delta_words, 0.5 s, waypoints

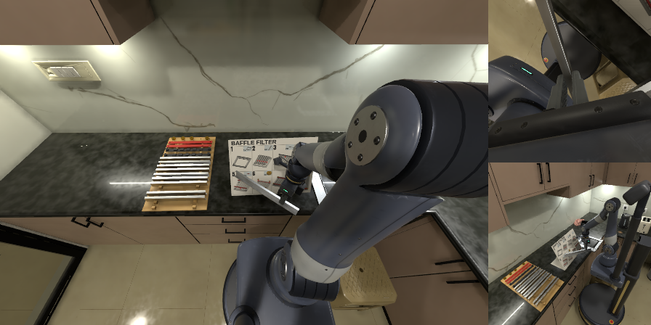R 152 585 280, -14 97 -18, 57 23 79, 11. Base. Head 0 52. Camera 787, 0 78 62, 100 0 0

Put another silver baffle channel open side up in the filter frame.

R right 180 up 16 near 73 tipnear 10 cw 29 tipleft 12 close 11 B500500500 E500500
